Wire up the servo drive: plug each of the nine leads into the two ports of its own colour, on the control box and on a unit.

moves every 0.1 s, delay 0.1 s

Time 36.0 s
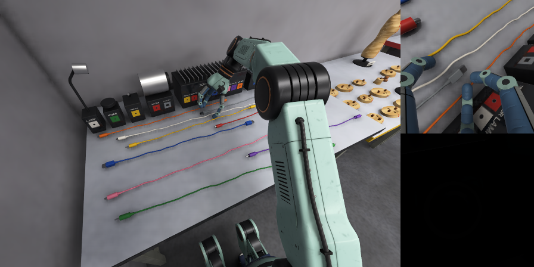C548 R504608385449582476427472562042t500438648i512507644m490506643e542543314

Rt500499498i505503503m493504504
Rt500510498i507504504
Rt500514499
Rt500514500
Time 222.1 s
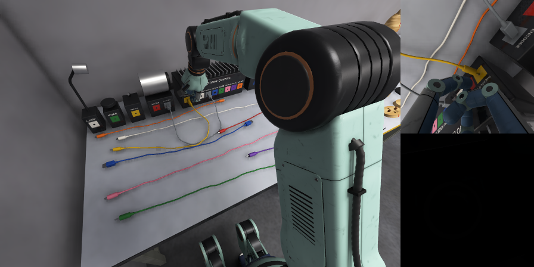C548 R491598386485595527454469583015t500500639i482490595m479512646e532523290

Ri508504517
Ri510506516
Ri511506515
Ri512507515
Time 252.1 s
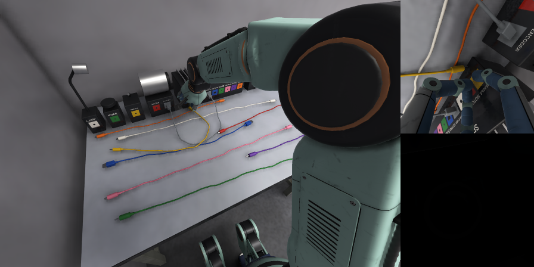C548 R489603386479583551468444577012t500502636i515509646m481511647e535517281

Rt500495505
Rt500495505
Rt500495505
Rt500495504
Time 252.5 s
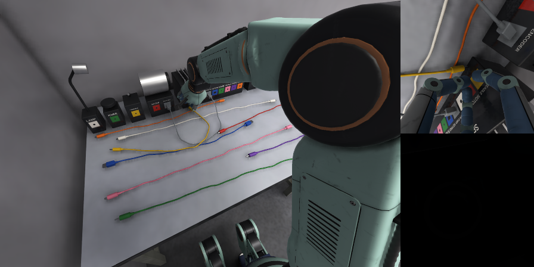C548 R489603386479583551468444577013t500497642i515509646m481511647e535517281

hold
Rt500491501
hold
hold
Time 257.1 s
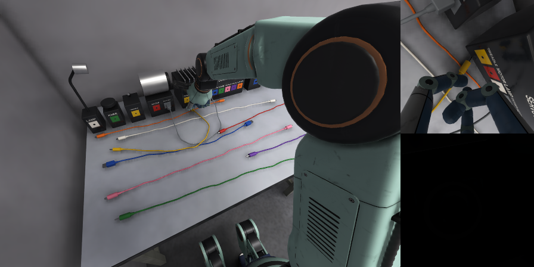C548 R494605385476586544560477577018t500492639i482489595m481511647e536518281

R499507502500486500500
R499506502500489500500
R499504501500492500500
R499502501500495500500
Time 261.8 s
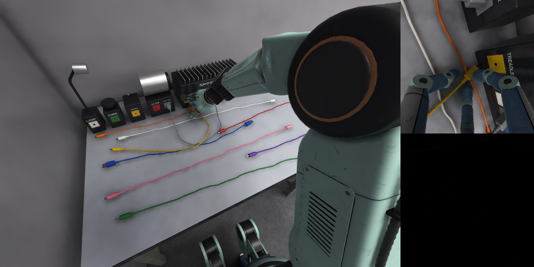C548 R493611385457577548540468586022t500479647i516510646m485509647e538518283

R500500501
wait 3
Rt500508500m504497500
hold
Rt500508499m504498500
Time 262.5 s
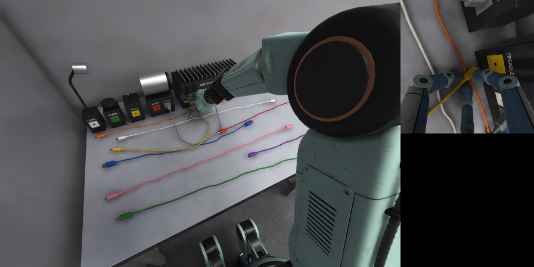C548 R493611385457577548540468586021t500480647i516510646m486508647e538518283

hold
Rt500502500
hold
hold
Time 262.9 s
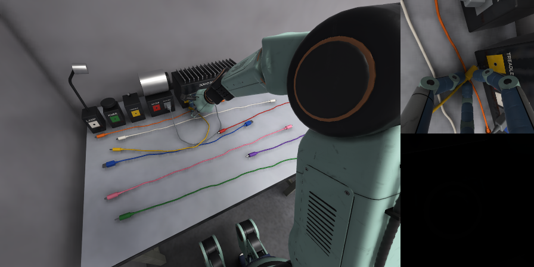C548 R493611385457577548540468586013t500488646i516510646m490506647e538518283

hold
hold
Rt500502500i497498500m502499500
hold
hold
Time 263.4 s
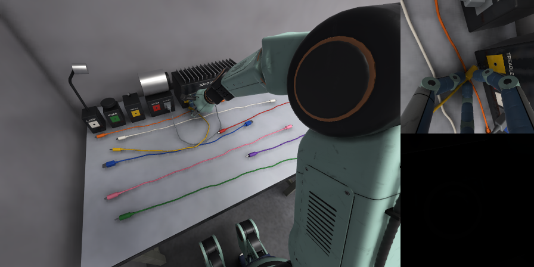C548 R493611385457577548540468586012t500488647i516509647m490506647e538518283

Rt500502499m502498499
Rt500503499m503497499
Rt500504498m503496498
Rt500504498m504496498
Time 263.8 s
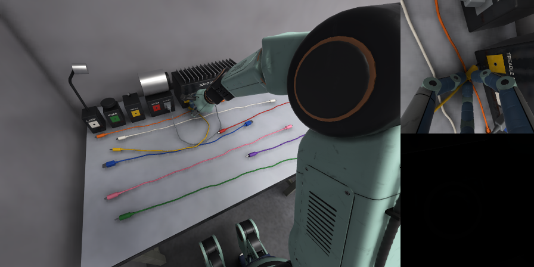C548 R493611385457577548540468586009t500490647i513508646m491506647e538518283

Rm504495497
hold
hold
R500499499
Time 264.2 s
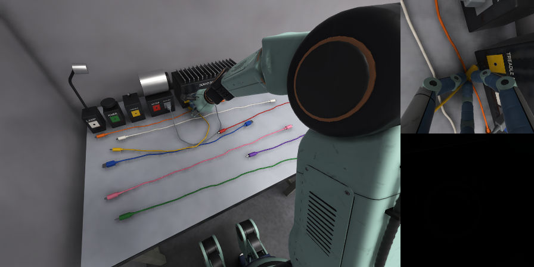C548 R493611385457577548540468586008t500490647i513508646m491505647e538518283

R500497499
R501495497
R501494495500501500500
R500494495500505500500
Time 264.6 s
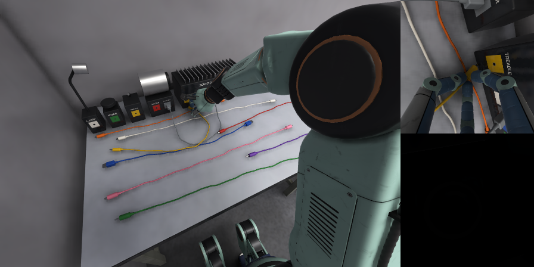C548 R493610384457577548540468586008t500490647i513508646m492505647e538517282

R499495496501510500500
R497496495501513500500
R495496494501514500500
R494495495501513500500
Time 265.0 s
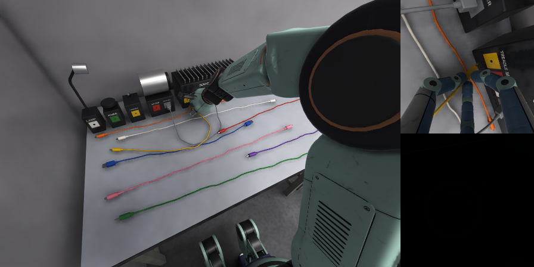C548 R493608382464576554551468580008t500490647i513508646m492505647e538515277

R494495496501512501500
R495495497501512501500
R496494498501513501500
R498493500501509500500
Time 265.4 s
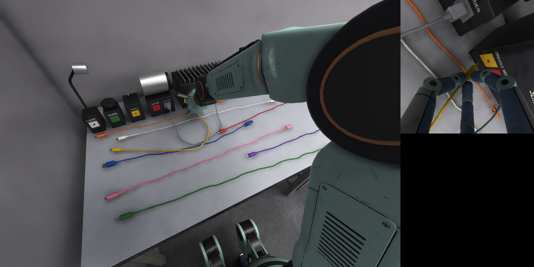C548 R491606380474575561565467568008t500490647i513508646m492505647e538514274

R500493502501504500500
R500495502
R500497501
hold
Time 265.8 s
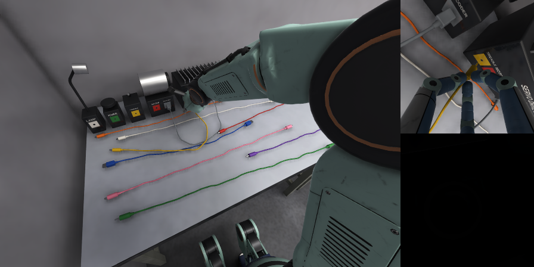C548 R490603381479574564571466562008t500490647i513508646m492505647e537514273

hold
R500500501502498501500
R501499502503497502500
R502499502503497502500
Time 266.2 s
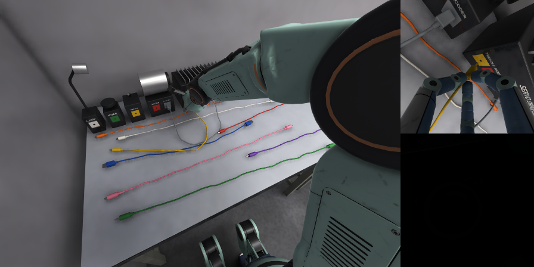C548 R490603381478573564570466563008t500490647i513508646m492505647e538514273

R502500501503497501500
R500500501
hold
hold
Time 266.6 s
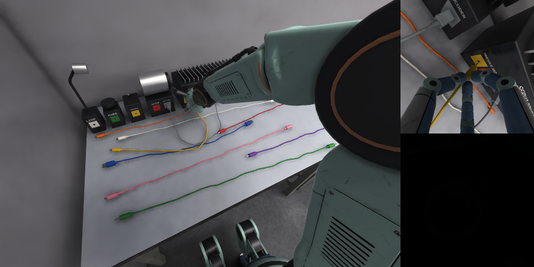C548 R491602382474570566568465564008t500490647i513508646m492505647e538513273

hold
R499500501
R498500502
R497500503
R497500503
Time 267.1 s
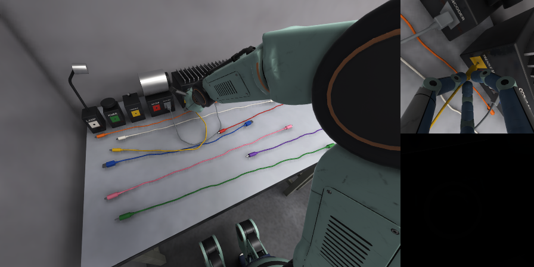C548 R490602382474570566568465564008t500490647i513508646m492505647e538514273

hold
hold
hold
R501501501t500499500m500499500
R501502501
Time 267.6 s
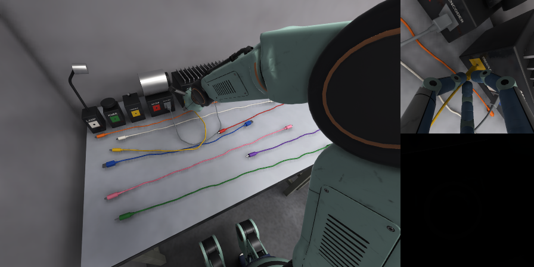C548 R490602383474570566568465564008t500490647i513508646m492505647e538514274

R501502502t500501500
hold
R499500502t500504499m502500499
R499500502t500501499m501500499
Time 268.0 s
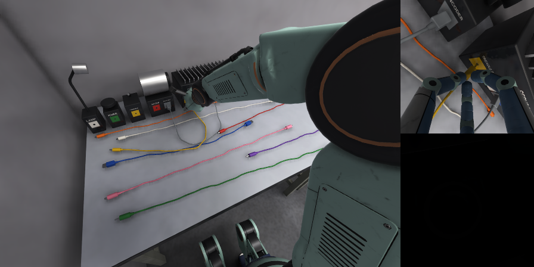C548 R490603384474570566568465564008t500490647i513508646m491505647e537514274

hold
Rt500499500m499500500
hold
hold
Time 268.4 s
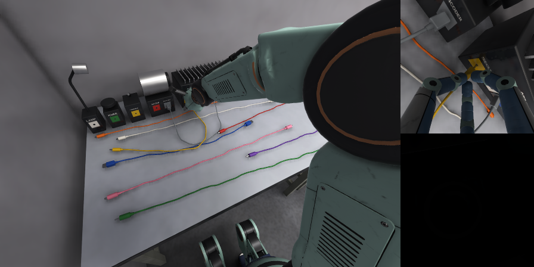C548 R490603384474570566568465564007t500491646i513508646m492505646e537514275

hold
hold
Rt500492500i510506499m494504500
hold
Ri511506500
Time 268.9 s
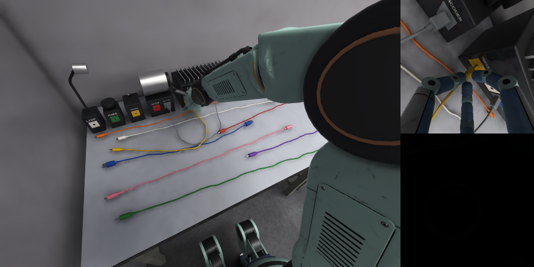C548 R490603384474570566568465564015t500487646i517510646m489506646e537514275

Ri513508501
hold
hold
hold
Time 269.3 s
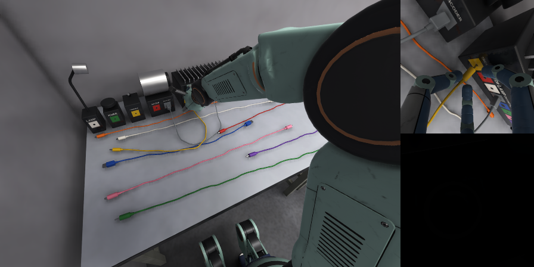C548 R490603384474570566568465564030t500483646i530518646m485508646e537514275

hold
Ri501500500
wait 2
R501502500
R501504500
R501506500
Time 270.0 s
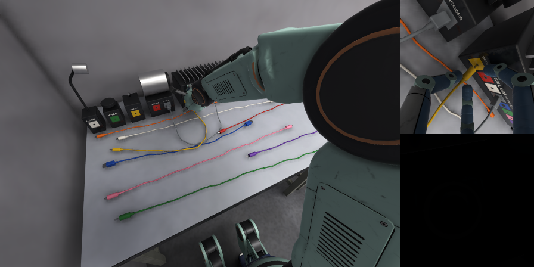C548 R490603384474570566568465564032t500483646i532519647m485508646e537514275

R502507500
R502507500
R501506500
R500504500
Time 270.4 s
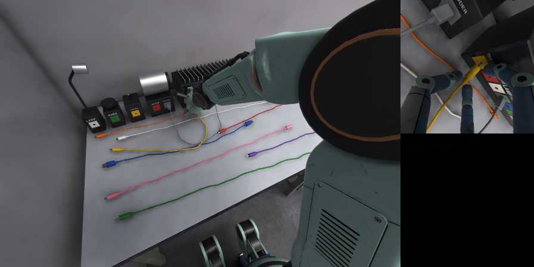C548 R491606384474570566568465564032t500483646i532519647m485508646e537515276

R500503500
hold
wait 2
Rt500509500m508496500
hold
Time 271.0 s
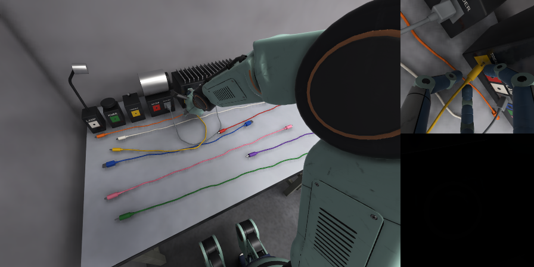C548 R491607384474570566568465564032t500483646i532519647m485508646e537515277

hold
Rt500503500m503498500
hold
hold
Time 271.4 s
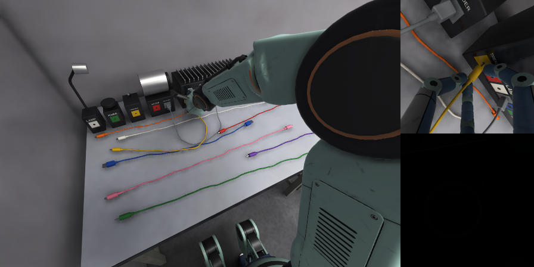C548 R491607384474570566568465564021t500491646i532519647m492505647e537515276

hold
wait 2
R500499500500499500500
R499499500500497500500
R499498500500496500500
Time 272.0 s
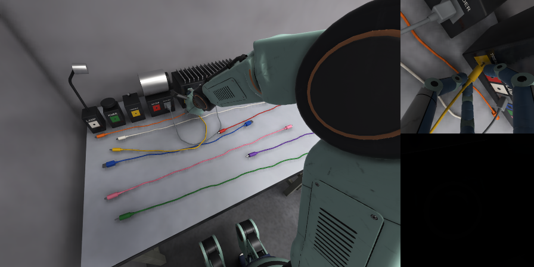C548 R491607384474570566568465564020t500492647i532519647m493505647e537515276

R499498499502497501500
R499498499506499503500
R500499499509499504500
R501499499508500503500
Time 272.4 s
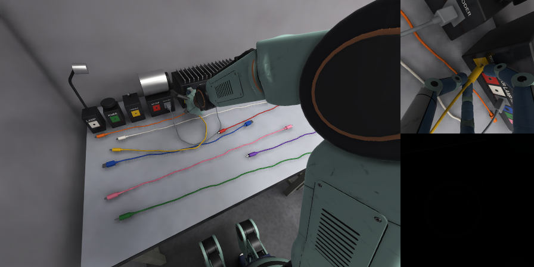C548 R490606384470567568566463565020t500492647i532519647m493505647e537515276

R501500498506500503500
R500500499504500502500
R499500499503500501500
R499500499
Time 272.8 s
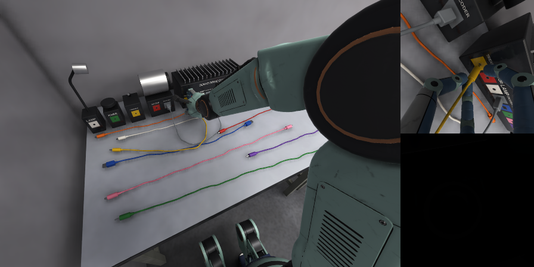C548 R490606384467559574568460562021t500492647i532519647m492505647e538514275

hold
hold
hold
R499500501
R499501502
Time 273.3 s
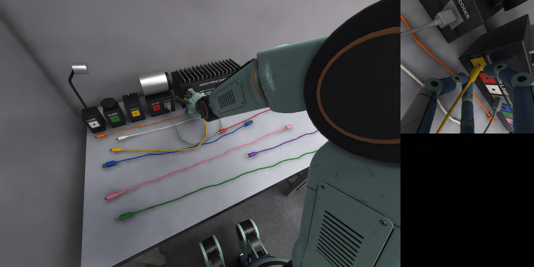C548 R490606383467558575568459561021t500492647i532519647m492505647e538514275

hold
Rm502499499
hold
R499500500t500501500m503498498
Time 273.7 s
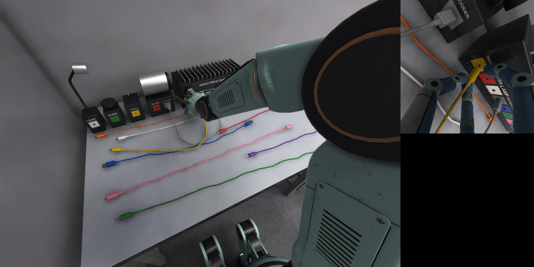C548 R490606384467558575568459561020t500492647i532519647m492504647e537515275

hold
hold
Rm503499499
Ri491495500m500501501
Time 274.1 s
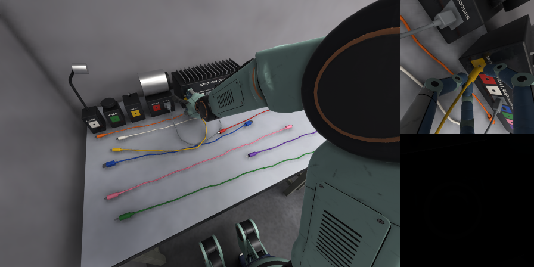C548 R490606384467558575568459561020t500492647i532519647m493504646e537515275

Ri489494501m499501501
Ri489494501
Rt500500499i490494499
Ri493496499
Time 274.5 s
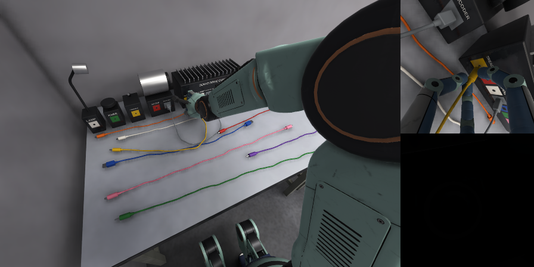C548 R490606384467558575568459561012t500492647i522513648m492505647e537515275

Ri495497499m501499499
Ri493496499
Rt500501500i491494498m503499498
hold
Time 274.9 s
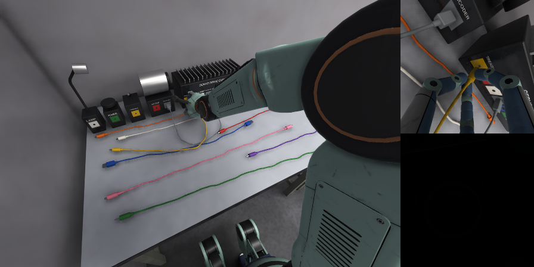C548 R490606384467557575568459561010t500491646i518511648m492504647e537515275

Ri498499498m502500499
Rt500503500i497499497m504501499
Rt500504499i497498496m505501499
Rt500504499i495497495m506501499
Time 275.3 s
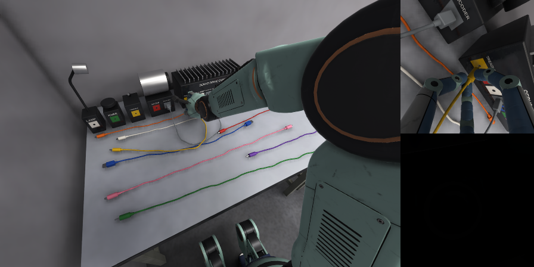C548 R490606384467557575568459561010t500492647i518511647m492504647e537515275

Rt500504498i490494496m506500498
Rt500503498i488493498m506499497
R500500501t500502498i491495501m507497497
Ri491495501m507496496
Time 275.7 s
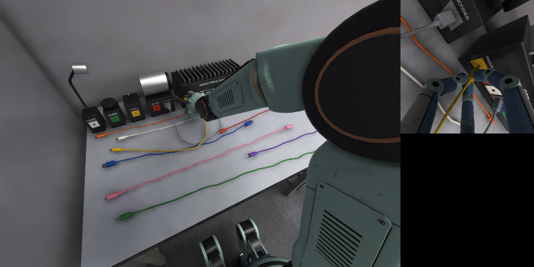C548 R490606384467557575568459561008t500492647i516509646m492505648e537515275

Rt500502497i491495500m508496494
Ri488494498m509496493
hold
hold
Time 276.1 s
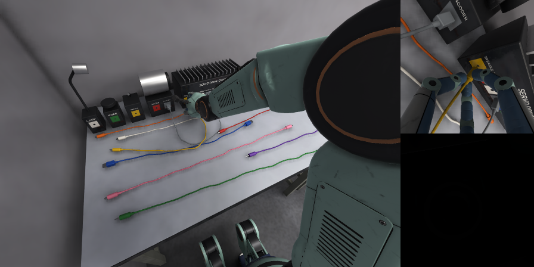C548 R490605384467557576568459561009t500490646i515508650m491504647e537514275

hold
hold
R499503502
R499503503
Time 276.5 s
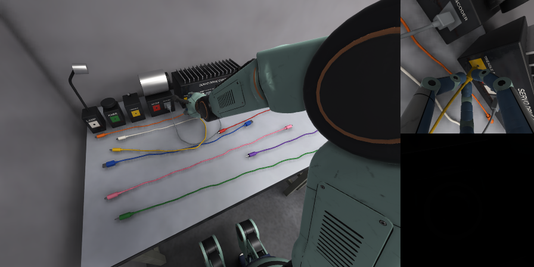C548 R490605384467556576568459561009t500490646i514508650m491504647e537514275

R499503504
R499503505
hold
hold
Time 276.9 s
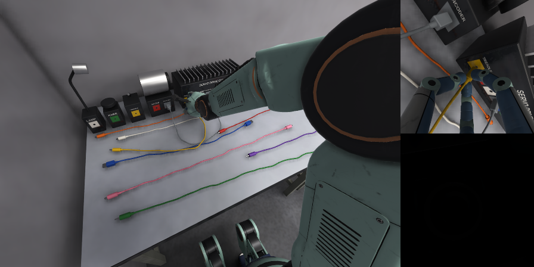C548 R489605385467557576568459561009t500489646i514507650m491504646e537515276

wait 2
R500503502
R500502503
R499502504
R499502505
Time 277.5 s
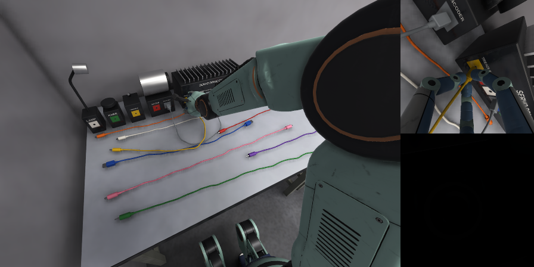C548 R489605385467557575568459561008t500489646i514507650m491504646e537515276

R498502505
R498502505
R498502505t500505500i504505498m504501500
Rt500508501i507508499m506502501
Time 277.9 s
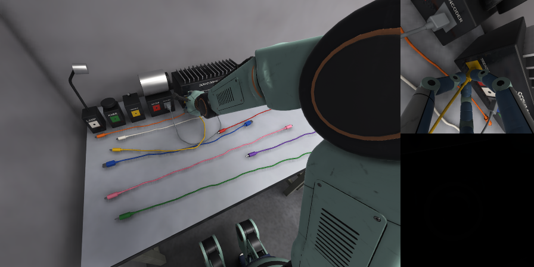C548 R489604386467557575568459561008t500489646i513506649m490503646e537515276

Rt500510500i507509499m509502500
Rt500510499i504505497m511500498
Rt500509497i497498499m512498496
Rt500508494i495495499m512494493
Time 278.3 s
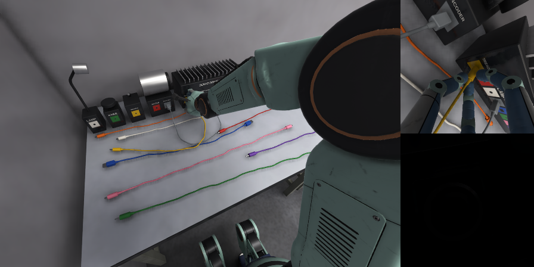C548 R494603383467558574567459562011t500493649i519514646m493507649e542513274

hold
hold
R498499504t500498498i497496500m499495497
R497499504t500498497i495494500m497494497
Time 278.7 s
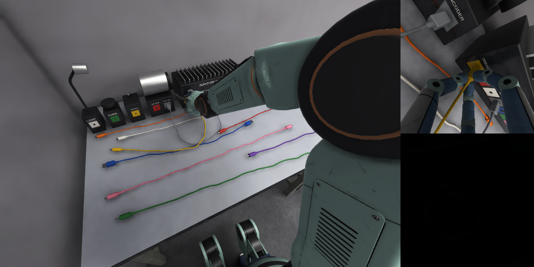C548 R489605386467558575568459561008t500492647i515510647m493506648e537515276

R497500503i494493500m497493497
Rt500503497i494494499m501494496
R498501501t500508498i496495499m505497497
Rt500512498i498497498m510500497
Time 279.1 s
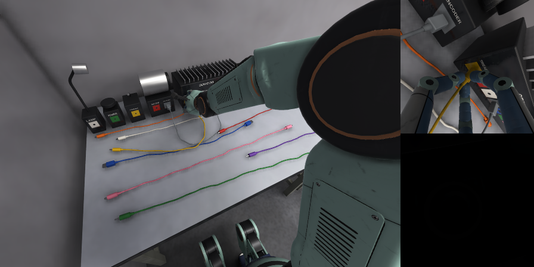C548 R489604386467557575568459561009t500487646i512506647m488501646e537515276

hold
R499502502t500504500i502501499m505502501
Rt500503499i502500498m507500500
Rt500504498i502499497m510498499
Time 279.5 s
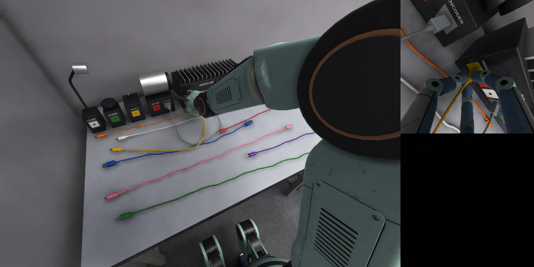C548 R489605386467558575568459561008t500491648i513509647m490505648e537515276

Rt500505497i502498497m512497497
Rt500506496i500499500m513495494
R498500504t500506495m514495492
R498499504
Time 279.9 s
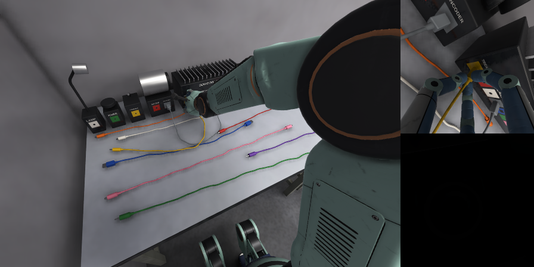C548 R489605386467558575568459561007t500491647i515507645m492505649e537515276

R498499504
Rt500501501i497501502m501499498
Rt500502502i496502503m501498497
Rt500504502i494502502m502498496
